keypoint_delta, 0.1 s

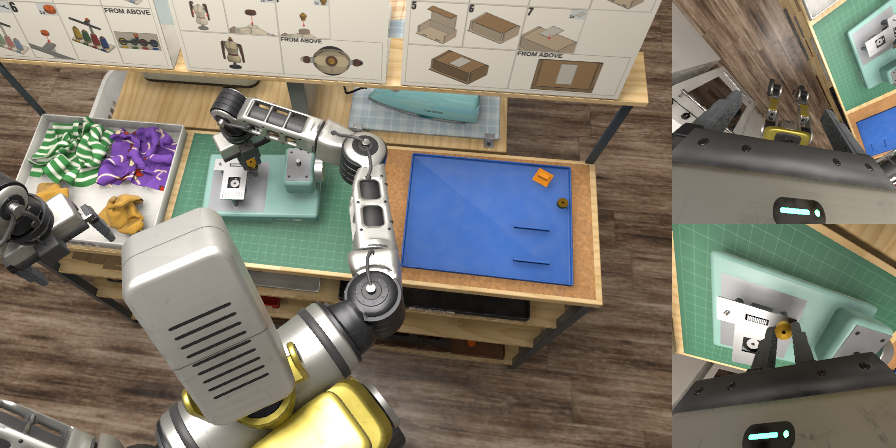R -273 1130 669, 0 100 -1, 89 0 46, 21. L -469 814 321, 0 100 0, 80 0 60, 110. Base. Camera 1236, -6 91 41, 100 7 0

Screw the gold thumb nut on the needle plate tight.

R501500500503500509497500492 L500500500 B500500500
